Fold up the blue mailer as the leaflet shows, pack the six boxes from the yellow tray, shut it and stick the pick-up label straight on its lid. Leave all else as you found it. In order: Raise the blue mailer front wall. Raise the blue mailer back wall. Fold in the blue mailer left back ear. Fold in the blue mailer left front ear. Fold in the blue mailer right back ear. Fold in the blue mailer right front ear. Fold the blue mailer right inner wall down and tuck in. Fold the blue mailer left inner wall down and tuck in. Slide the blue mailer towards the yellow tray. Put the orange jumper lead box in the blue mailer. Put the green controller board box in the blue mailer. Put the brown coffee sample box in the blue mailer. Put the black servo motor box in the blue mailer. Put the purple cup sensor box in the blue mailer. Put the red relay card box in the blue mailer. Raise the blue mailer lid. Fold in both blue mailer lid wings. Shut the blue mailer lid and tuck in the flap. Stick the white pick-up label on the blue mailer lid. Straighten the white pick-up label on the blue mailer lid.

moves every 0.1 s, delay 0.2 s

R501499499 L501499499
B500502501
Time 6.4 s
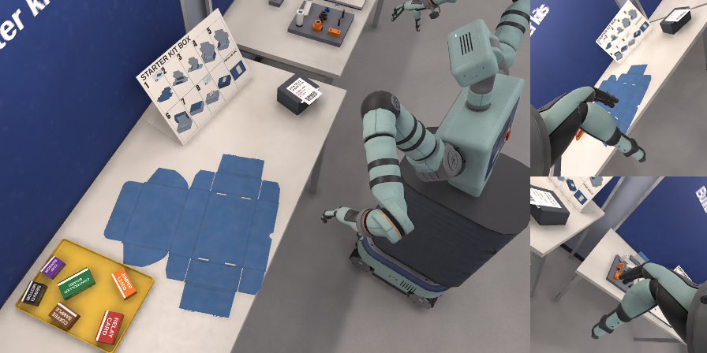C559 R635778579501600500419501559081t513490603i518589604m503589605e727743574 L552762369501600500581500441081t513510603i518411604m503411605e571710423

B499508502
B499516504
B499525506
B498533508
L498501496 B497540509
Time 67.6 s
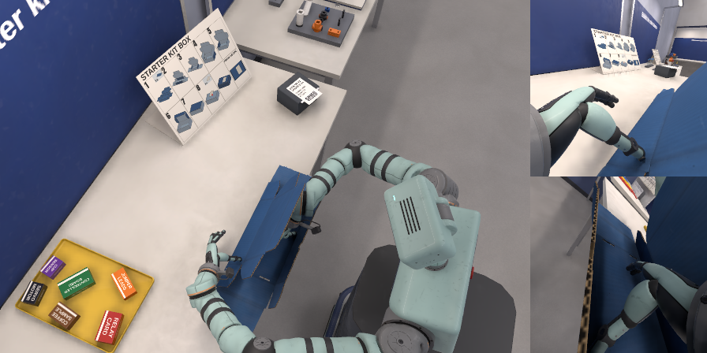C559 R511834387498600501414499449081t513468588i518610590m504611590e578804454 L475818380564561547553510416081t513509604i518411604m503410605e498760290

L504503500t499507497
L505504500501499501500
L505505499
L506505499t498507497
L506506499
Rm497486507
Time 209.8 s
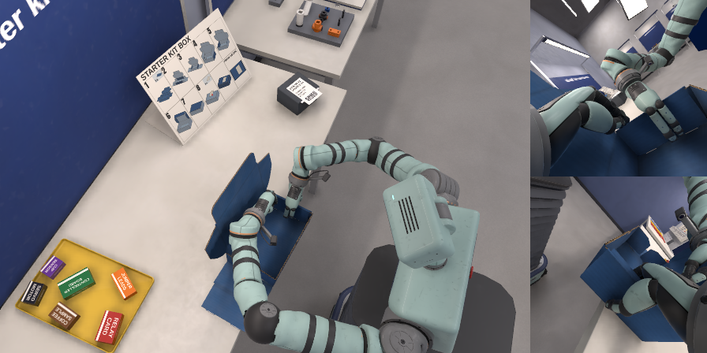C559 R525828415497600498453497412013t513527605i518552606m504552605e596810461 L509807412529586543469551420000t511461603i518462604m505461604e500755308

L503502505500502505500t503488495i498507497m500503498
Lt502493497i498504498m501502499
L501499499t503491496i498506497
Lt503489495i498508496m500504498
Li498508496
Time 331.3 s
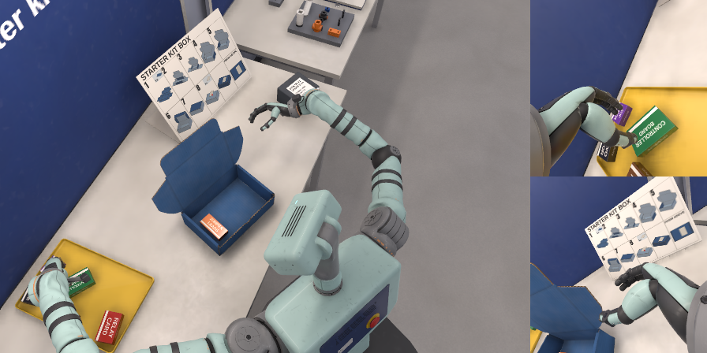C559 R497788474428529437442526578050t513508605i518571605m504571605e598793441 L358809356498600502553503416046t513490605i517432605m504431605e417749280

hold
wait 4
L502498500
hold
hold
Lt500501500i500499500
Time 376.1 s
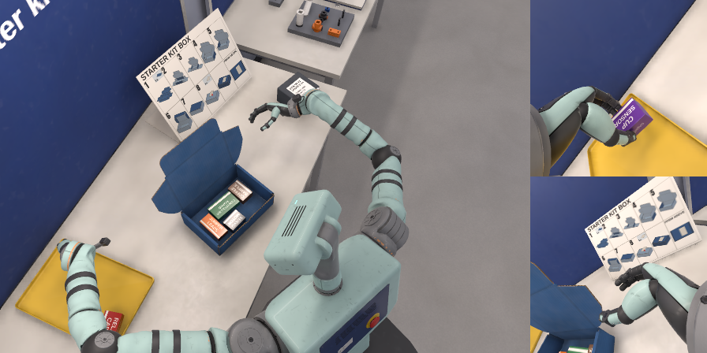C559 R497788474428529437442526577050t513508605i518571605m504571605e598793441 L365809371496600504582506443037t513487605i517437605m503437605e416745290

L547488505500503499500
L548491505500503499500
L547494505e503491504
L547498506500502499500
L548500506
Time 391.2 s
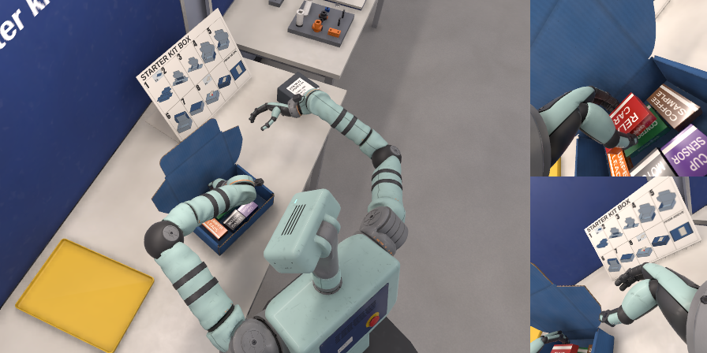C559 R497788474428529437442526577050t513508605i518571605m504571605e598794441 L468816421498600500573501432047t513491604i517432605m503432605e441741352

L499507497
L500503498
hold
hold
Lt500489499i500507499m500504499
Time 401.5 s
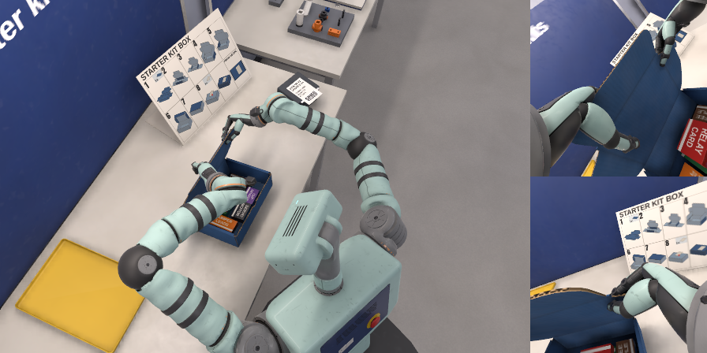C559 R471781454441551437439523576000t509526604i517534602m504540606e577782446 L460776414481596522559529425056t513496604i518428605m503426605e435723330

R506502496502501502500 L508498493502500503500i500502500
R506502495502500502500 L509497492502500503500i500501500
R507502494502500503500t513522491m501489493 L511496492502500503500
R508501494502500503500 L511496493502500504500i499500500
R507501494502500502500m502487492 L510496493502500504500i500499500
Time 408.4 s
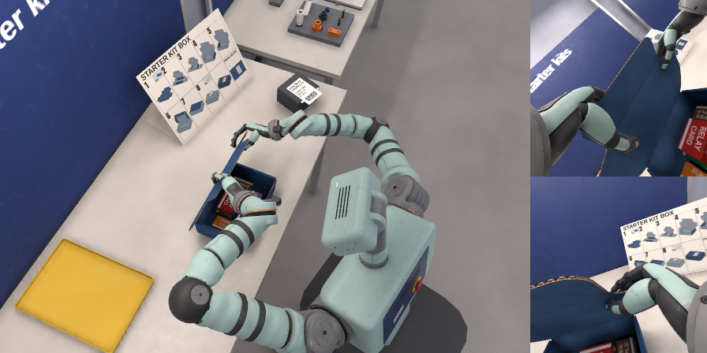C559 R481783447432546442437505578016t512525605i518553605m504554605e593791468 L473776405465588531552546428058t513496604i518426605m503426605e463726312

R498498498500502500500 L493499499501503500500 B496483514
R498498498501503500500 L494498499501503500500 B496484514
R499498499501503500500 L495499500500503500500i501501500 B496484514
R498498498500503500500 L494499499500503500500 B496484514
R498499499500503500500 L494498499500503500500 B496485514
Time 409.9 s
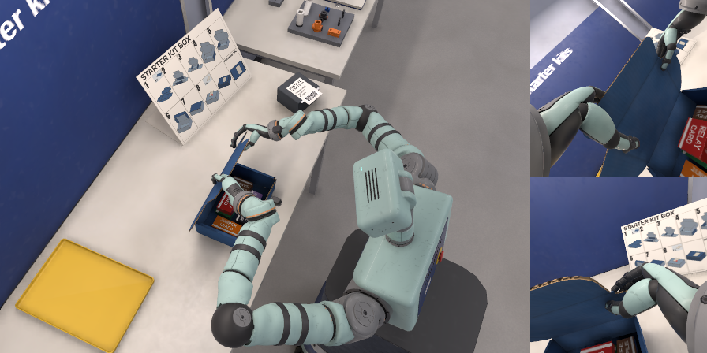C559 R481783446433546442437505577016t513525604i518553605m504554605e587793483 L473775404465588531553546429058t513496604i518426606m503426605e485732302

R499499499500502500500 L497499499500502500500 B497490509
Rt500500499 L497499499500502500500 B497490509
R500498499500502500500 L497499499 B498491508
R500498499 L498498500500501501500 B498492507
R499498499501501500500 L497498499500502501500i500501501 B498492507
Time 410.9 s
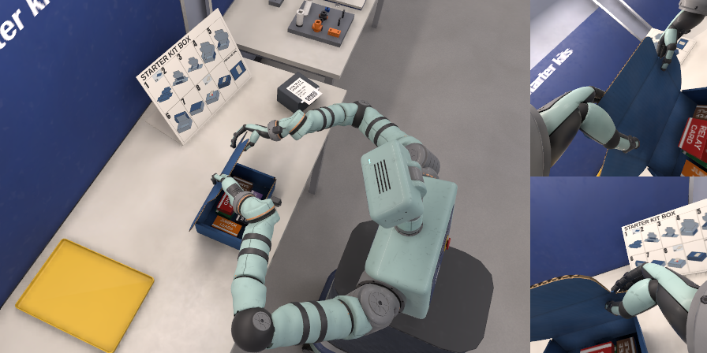C559 R481783446433546442436504577016t513525604i518553605m504554605e584794488 L473775404465588531552546429057t513496604i517426605m503426605e495734300

R501499498500501500500 B499497503
R501498499
L500498499 B500499501
hold
L501499500
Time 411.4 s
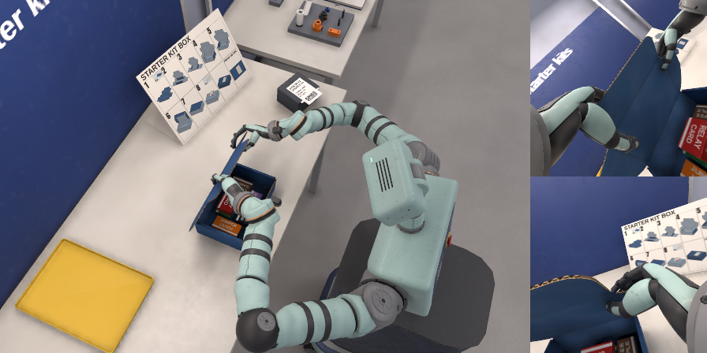C559 R481783446433546442437504577017t513525604i518553605m504554605e583795489 L473775404465588531553546429057t513496604i518426605m503426605e497734300

Li499500500
hold
hold
L501497501501497500500
L502495503502494500500
L503493505502492500500
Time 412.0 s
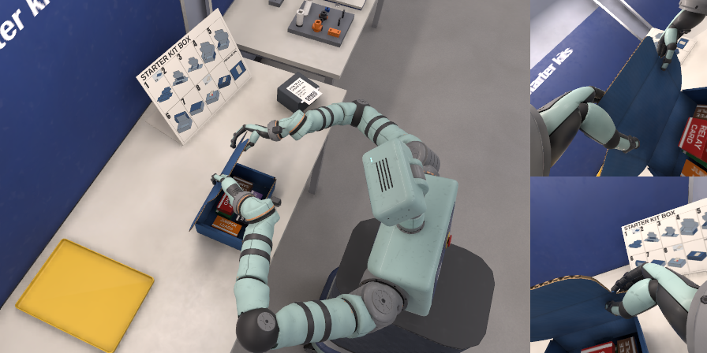C559 R481783446433546442437504577017t513525604i518553605m504554605e583795489 L473775404465588531553546429058t513496604i517426605m503426605e497734300

L504492507502489501500
L504492508503488501500
L504492508503487500500
L504491508503487500500
Rm500499500 L503491507503487500500
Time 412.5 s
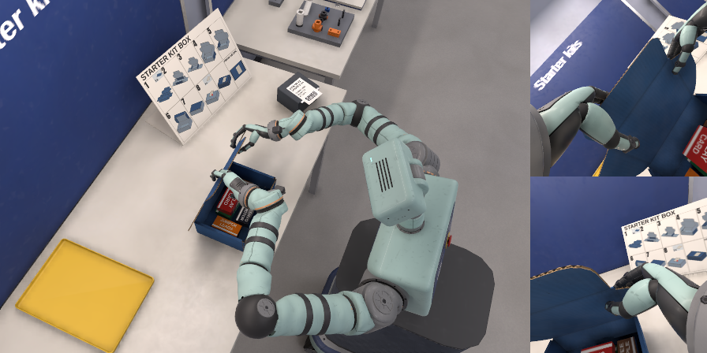C559 R481783446433546442437504577017t513525604i518553605m504554605e582795489 L473773407460587528564549441058t513496604i517426605m503426605e496732308

L503492507502488500500
L503492506502490501500
L503493504502492501500
L502496503501495500500
Rm500498500 L501497501501498500500
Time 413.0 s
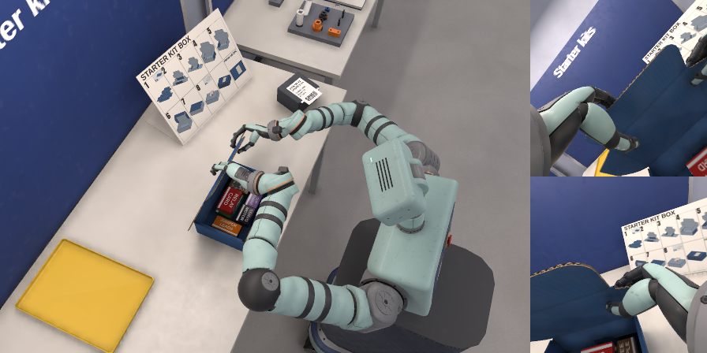C559 R481783446433546442437504577017t513525604i518553605m504554605e582795489 L474769412454586523576551460058t513496604i517426605m503426605e498727320

hold
hold
L501499499
Lt500496500i500502500m500503500
Lt500494500i500505500m500505500
hold
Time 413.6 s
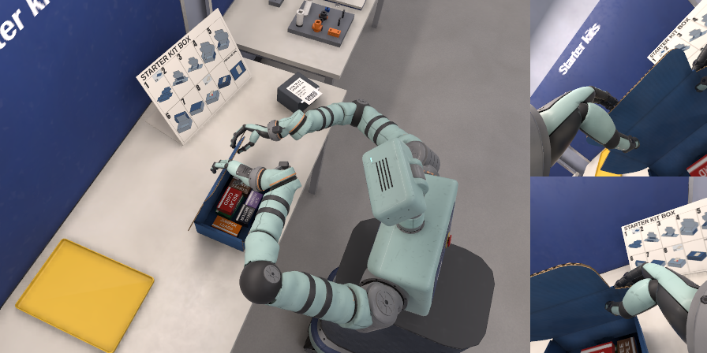C559 R481783446433546442437504577016t513525604i518553605m504554606e583795489 L475768413453585522577552464057t513496604i517426605m503426605e499726322

Rm500499499 Lt500495500i500505500m500505500
Lt500495500i500505500m500505500
Li500505500m500505500
Lt500496500i500505500m500505500
Rm499498499 Lt500496500i500505500m500505500
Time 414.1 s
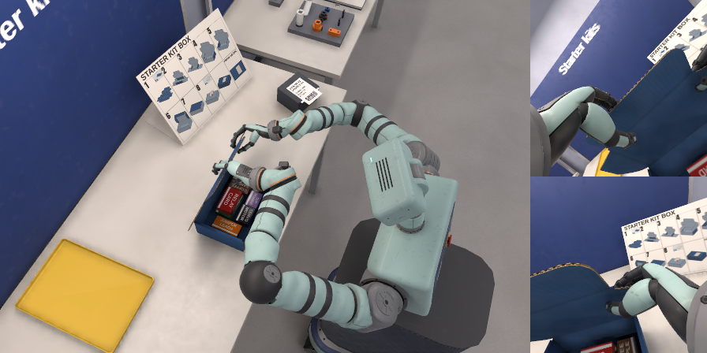C559 R481783446433546442437504577016t513525604i518553605m504554605e583795489 L475768413453585522577552464043t513488604i517433605m503433605e499727322

Lt500496500i500505500m500505500
Lt500496500i500505500m500505500
Lt500496500i500505500m500505500
Lt500496500i500505500m500505500
Rm501499500 Lt500496500i500505500m500505500
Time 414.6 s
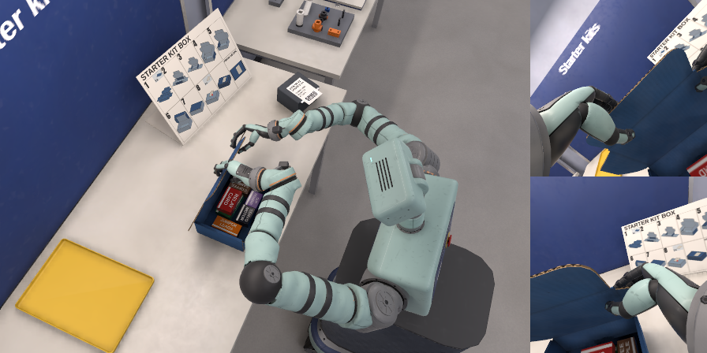C559 R481783446433546442437504577016t513525604i518553605m503553605e582795489 L474768413453585522577552464030t513483604i517440605m503441605e499727322

Lt500496500i500505500m500505500
Lt500496500i500506500m500505500
Lt500496500i500506500m500505500
Rm500501500 Lt500496500i500506500m500499500
Lt500496500i501500500m500498500
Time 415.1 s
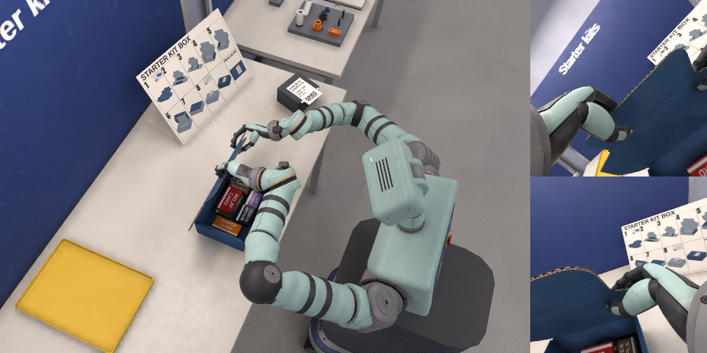C559 R481783446433546442437504577016t513525604i518553605m504553605e582795489 L475768413453585522577552464017t513478604i517448606m503447605e499727322

Lt500495500
Lt500495500
Lt500495500
Lt500495500
Lt500495500
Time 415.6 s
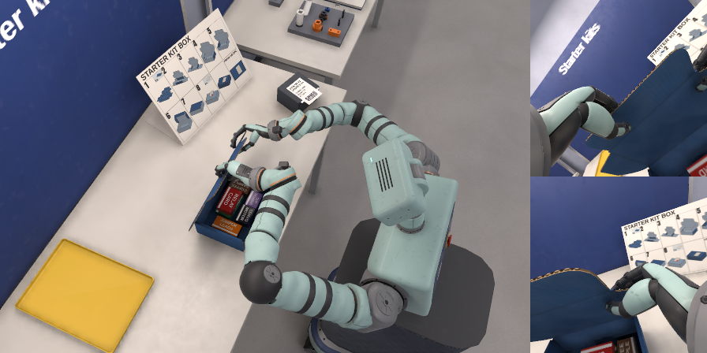C559 R481783446433546442437504577016t513525604i518553605m504554605e583795489 L474768413453585522577552464012t513471605i518448606m503446605e499727322

Lt499495500
Lt499495500
Lt500498499i499504499m500502499
Lt501495498i499507498m500503499
Lt501492496i499509497m500504499
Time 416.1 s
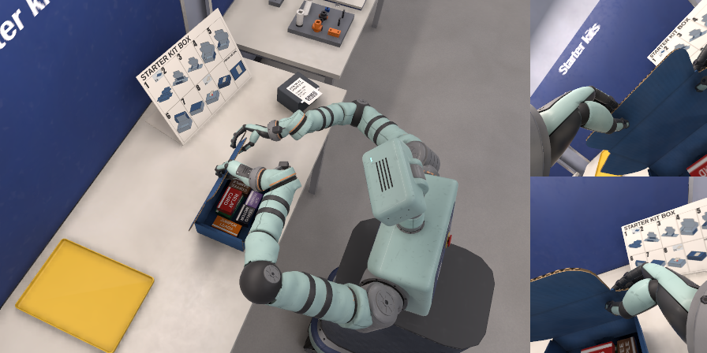C559 R481783446433546442437504577016t513525604i518553605m504554605e582795489 L474768413453585522577552464005t512465605i518448606m503446605e499727322

Lt501492496i500508497m500503499
Lt501492496i500508497m500503499
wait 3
L502498499t501492497
hold
L502498499
hold
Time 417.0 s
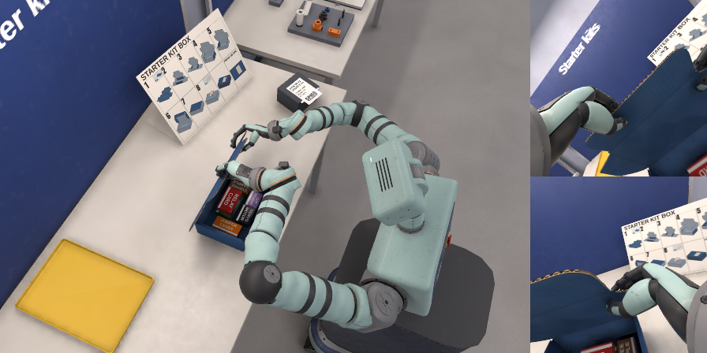C559 R481783446433546442437504577016t513525604i518553605m504554605e583795489 L474768413453585522578552464000t513463603i518451605m503450604e499727322

hold
R505496503t500497500i500504500m500504500
R510493508t500491500i500510500m500509500
R514491512t500486500i500515500m500514500
R516490515t500486500i500514500m500514500 L501498499
R518489517m500509500 L499497500
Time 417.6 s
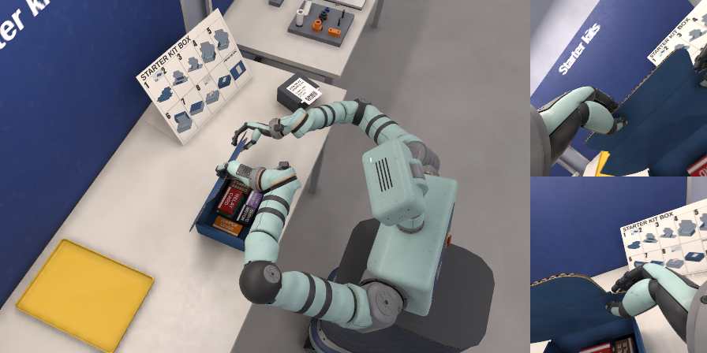C559 R483782448433546442437504577022t513522604i518557605m503557605e585794490 L475768413453585522577552464000t513462603i518451605m503450604e499726322

R518488518500499500500 L495496502e500500503
R517490520499497498500 L492496503
R516490521498496497500 L490496504
R514491522497495497500 L489497505500500502500
R509493522497494497500 L488499505501500504500
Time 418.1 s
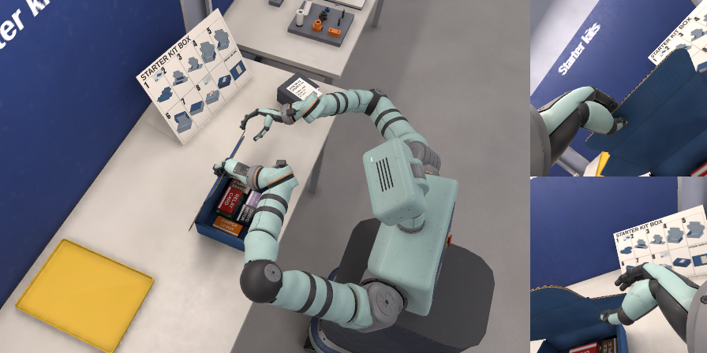C559 R492777458434546441435506576049t512509604i518570605m503570605e597787496 L472767414453585522578552464000t513462603i518451605m503450604e499726323

R496498520497493496500 L487501505503500506500
R483502517496492495500 L486503505504500507500
R476505514496492495500 L487506505504500508500t501494498i499508497m501503499
R474506512497492496500 L489508504503500508500
R474507511497492496500 L492508502503500507500
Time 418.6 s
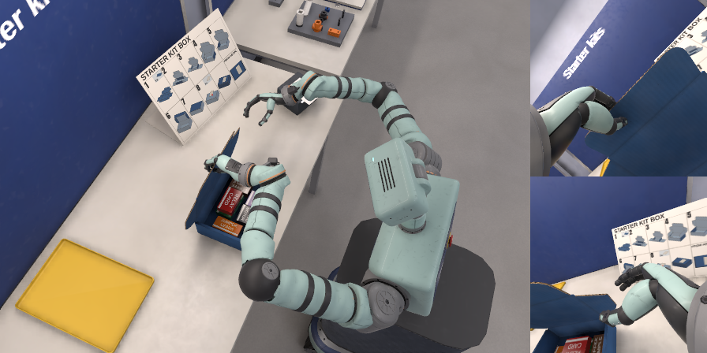C559 R493775469446546430427515567050t512508604i518571605m503570605e600783497 L465766417446580525573560466000t513461602i518451605m503449604e497730325

R474507510497493496500 L495507501502500505500t501497499i499511496m500505498
R476507510497494496500 L497507500
R480506509497494497500
R485504507498496498500
R490502504499498498500
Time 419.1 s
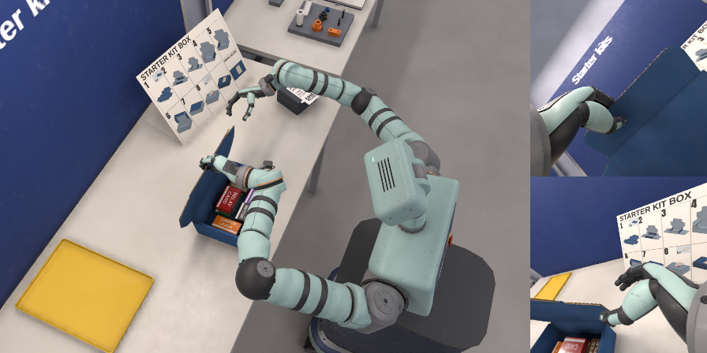C559 R480779476461545419419526553050t512508604i518571605m503570605e584784492 L462767419437572528566569469000t513459602i517449605m504449605e495733327

R495500500500499499500 Lt501498500
hold
R500498499
hold
hold
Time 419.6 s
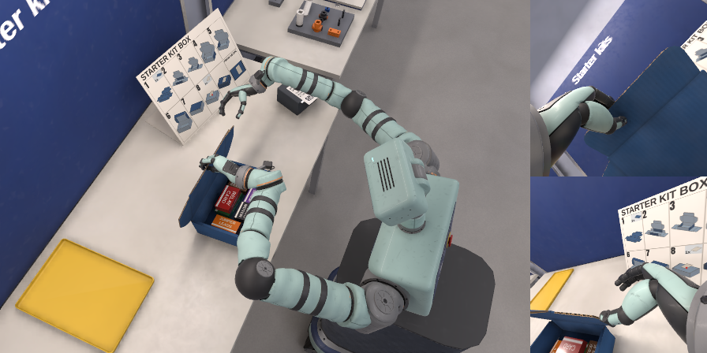C559 R475781479466544416417529548050t512508604i518571605m503570605e577783489 L462767419437572528566569469000t513460602i517450605m503449605e495733327

L500504498
L503504497
L506505496
L507505495e501499500
L508505495
L510506494
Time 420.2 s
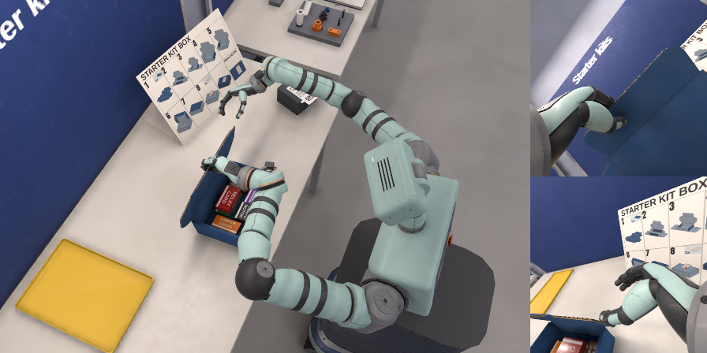C559 R475781479466544417418529549050t512508604i518571605m503570605e577783489 L463767418437572528566569469000t513460603i517450605m503449605e495733326

L511505494
L511506494
R500499499 L510507495
L508507496
L507506496
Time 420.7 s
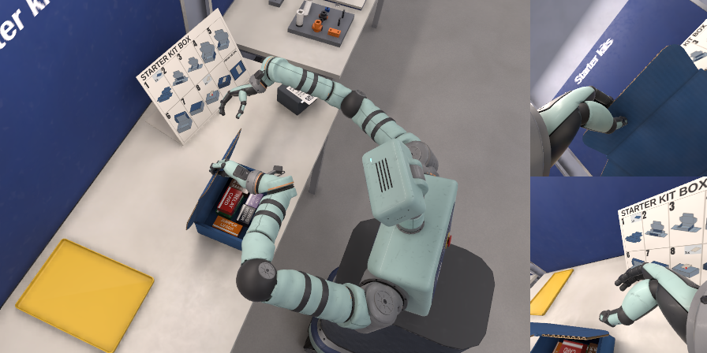C559 R475781479466544417418529549050t512508604i518571605m503570605e577784489 L469768415437572528565569469000t513461603i517450605m503449604e496732325

L506506496
L506505497
L505505497
hold
hold
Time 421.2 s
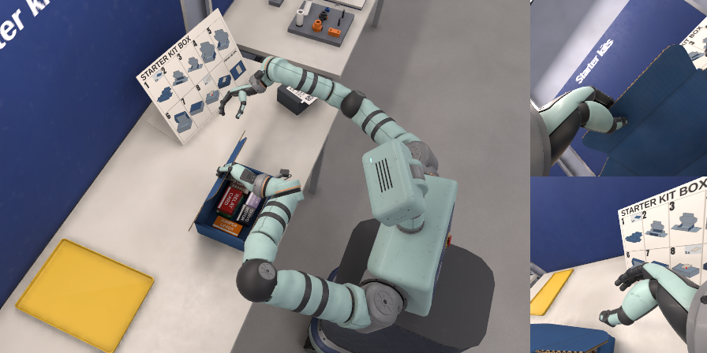C559 R475781479466544417418529549050t512508604i518571605m503570605e576784489 L474770413437572528566569469000t513461603i517451605m503450604e496731325

hold
Lt501498499i500505499m500502499
Lt500499500i500500501m500501500
Lt500501500i500499500m500499500
Lt500502500i500499499m500498500
Lt500503500i500498499m500498500
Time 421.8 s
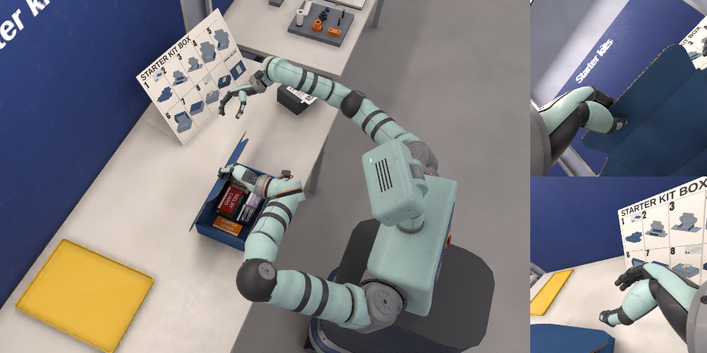C559 R475781479466544417418529549050t512508604i518571605m503570605e577784489 L474771413437573528566569469000t513462603i517450606m503449604e496731325

Lt500503500i500497500m500497500
Lt500503500
Li500498500
L500497499500500499500
L497494500499500498500
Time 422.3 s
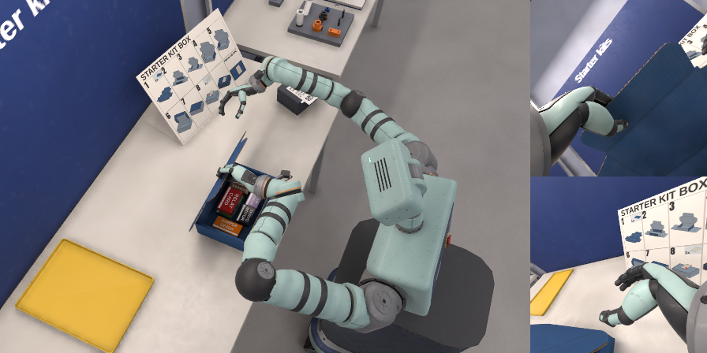C559 R475781479466544417418529549050t512508604i518571605m503570605e577784490 L474771413438573528566568469007t513466603i517446605m503446605e496732325

L493490501498500496500i500501500e503494499
L490487503498499494500
L487487504497499491500
L484491506495500489500
L481493507495500488500m500501500
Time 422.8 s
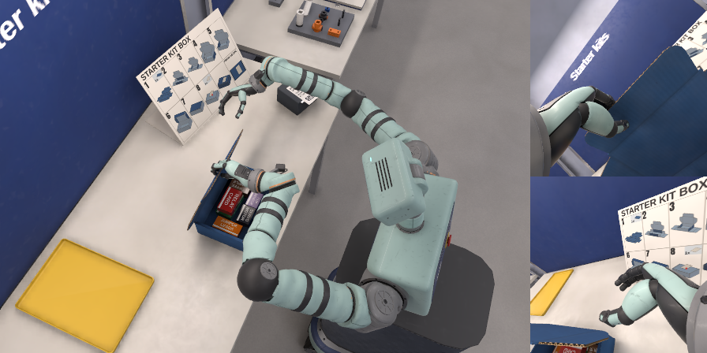C559 R475781479466544417418529549050t512508604i518571605m503570605e577783489 L470767415443579525572562468008t513466603i517446605m503445605e497729324

L481494507495500487500t500504501m500502500
L481494507495500487500t500506501i500501500m500503500
L480494507495500488500i500502500
L480495507495500488500
L481498507496501488500
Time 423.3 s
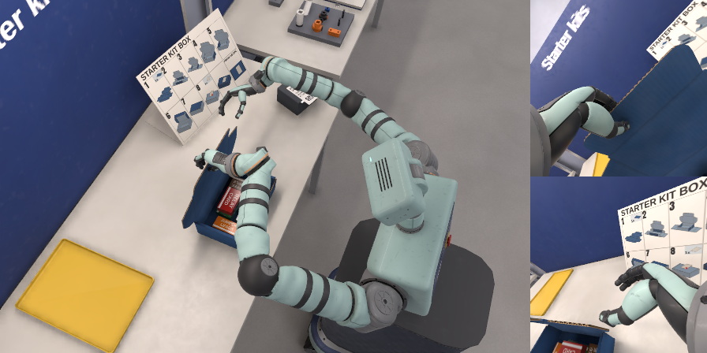C559 R475781479466544417418529549050t512508604i518571605m503570605e577783489 L460765419464592515584539462011t513470604i517447605m503447605e498729327

L481499507496500488500
L480500507495500489500
L482500507495500490500
L484501506496500490500t500499499
L487500504497500492500t500498499
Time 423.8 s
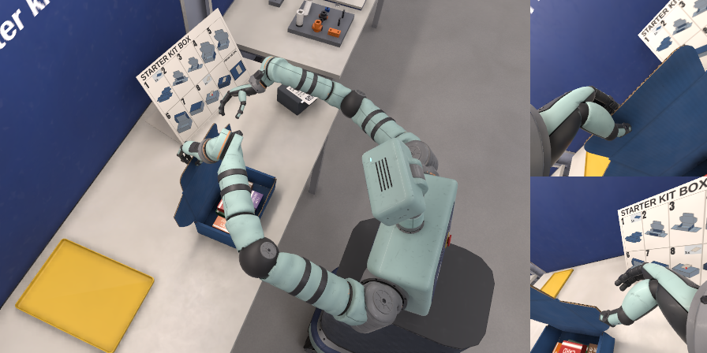C559 R475781479466544417418529549050t512508604i518571605m503570605e577783489 L450765424487599505590514459012t513473604i517448605m503448604e498733338

L490500502498500495500
L494499500499500498500
L499499499
Lt500498500
Lt500497500
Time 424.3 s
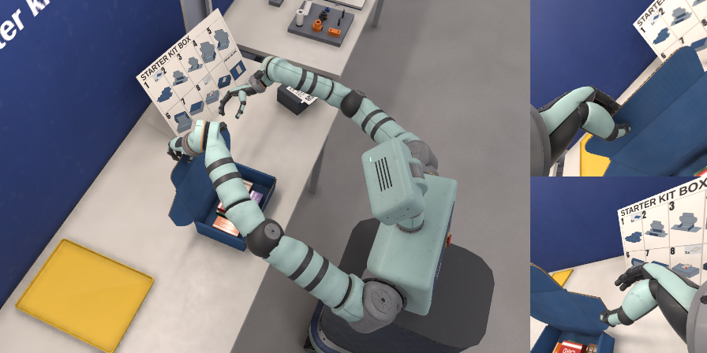C559 R475781479466544417418529549050t512508604i518571605m503570605e577783489 L444765426499600500591501459012t513473604i517448605m503448604e501738352

hold
hold
hold
L501499497
Lt501499499
hold
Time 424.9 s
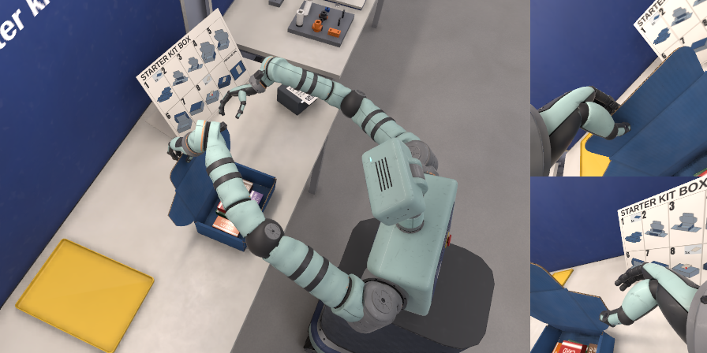C559 R475781479466544417418529549050t512508604i518571605m503570605e577783489 L444765426498600500591502459011t512471604i517448605m503448604e501738352

hold
Lt500499500
Lt500502501i500502500m500501501
Lt500503501i500504500m500503501
Li500505500m500504500
Li500505500m500505500
Li500505500m500505500
Li500505500m500505500
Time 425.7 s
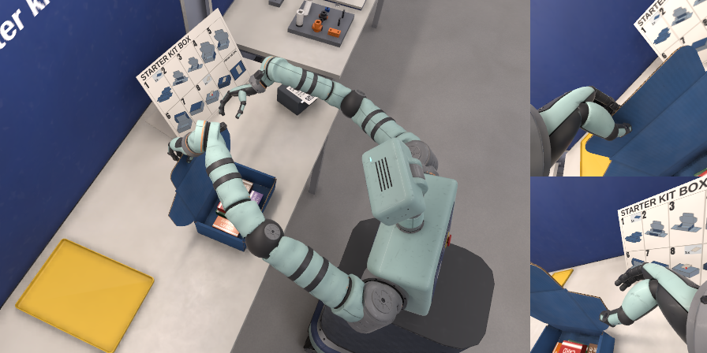C559 R475781479466544417418529549050t512508604i518571605m503570605e577783489 L444765426498600500591502459010t513474605i517451605m503451605e501738352

Lt500499500m500503500
Lt500491498i500504498m500501499
Lt502480493i499510494m500504497
Lt503471487i499515491m501507495
Lt503473486i499516490m501507495
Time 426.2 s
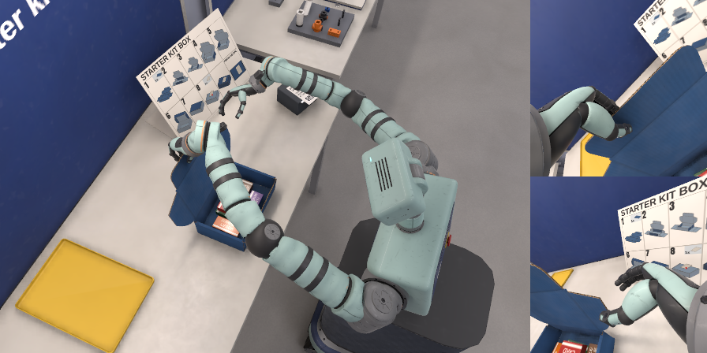C559 R475781479466544417418529549050t512508604i518571605m503570605e577783489 L444765426498600500591502459004t513474605i517458605m503456605e501738352

Lt503474487i499518490m501508496
hold
hold
hold
L502498498501500502500
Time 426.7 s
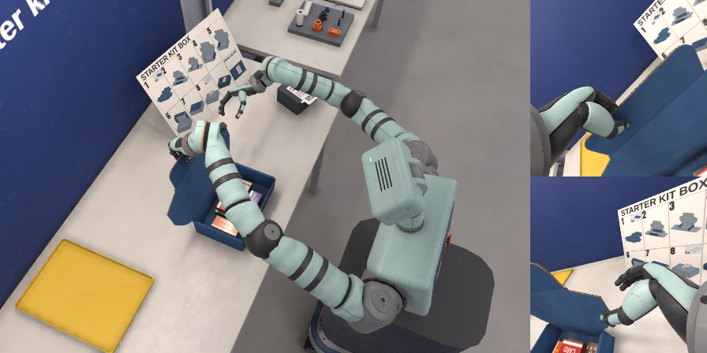C559 R475781479466544417418529549050t512508604i518571605m503570605e577783489 L444765426498600500591502459000t513468603i518459604m506458604e501738351

L503499497503500505500
L504499497504500508500
L504500497504500510500e496494485
L504500497505500511500t503474487m498509495
L504500497506500512500
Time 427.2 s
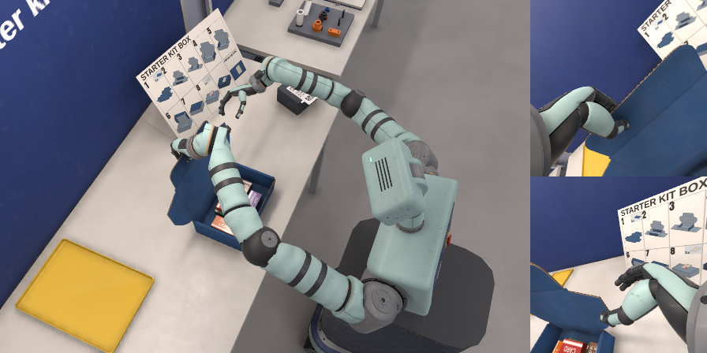C559 R475781479466544417418529549050t512508604i518571605m503570605e577783489 L445765426489599505591512459000t513468603i518459604m506458604e499737346

L504501497505500512500
L504501497505500512500
L505501496505500512500
L506502496505500512500
L506503495505500512500
